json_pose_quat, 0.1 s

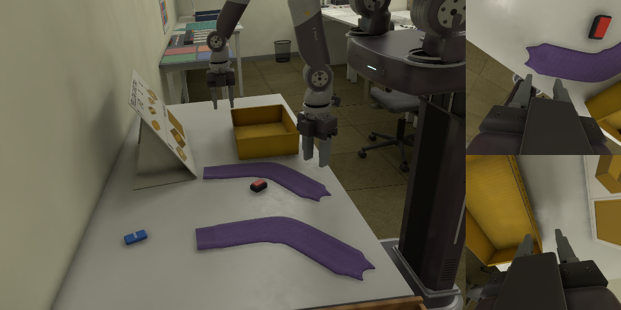R 535 -256 130, 0 0 -100, 100 -7 0, 47. L 317 146 93, 0 1 -100, 51 -86 -1, 45. Base. Camera 570 995 556, -4 -89 -45, -99 8 -8
{"right": {"position": [0.535, -0.256, 0.130], "rotation": [0.000, -0.732, -0.681, 0.003], "gripper": 0.047}, "left": {"position": [0.317, 0.146, 0.093], "rotation": [0.003, -0.964, -0.266, 0.000], "gripper": 0.045}, "base": [0.000, 0.000, 0.000]}

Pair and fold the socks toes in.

{"right": {"position": [0.536, -0.256, 0.130], "rotation": [0.001, -0.732, -0.681, 0.003]}, "left": {"position": [0.314, 0.131, 0.093], "rotation": [0.001, -0.964, -0.266, 0.001]}, "base": [0.003, 0.012, 0.000]}
